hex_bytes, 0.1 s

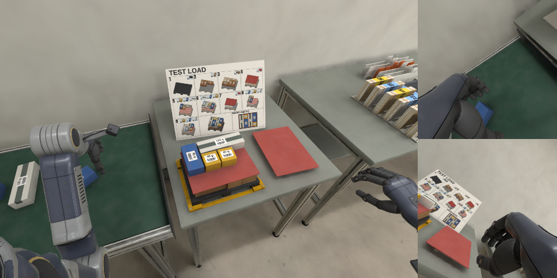R 407 472 271, -22 71 67, -22 -71 67, 23, tips 15 28 125, 21 65 126, 4 65 125, -12 66 121, -28 67 110. L -347 501 384, 0 100 0, 43 0 -90, 76, tips 15 -1 124, 21 -92 125, 4 -92 125, -12 -92 122, -28 -94 107. Base. Camera 644, 0 73 69, 100 0 0

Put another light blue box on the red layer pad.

800800800800800800C3E8008008008008008008008008008008008008008008007547948147FB80871F341800800800800800800800800800800800800800800800800800800
